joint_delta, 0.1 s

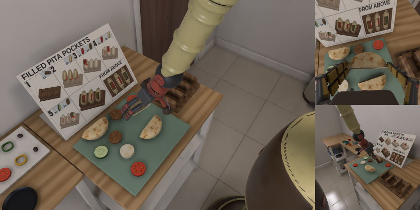R joints -24 24 46 90 17 -9 2, 612 242 908, 45 14 -88, 9 -99 -12, 122. Torso joints 358. Camera 107 532 1635, 50 -38 -78, -60 -80 0

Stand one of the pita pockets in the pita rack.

R531397665357513636528495
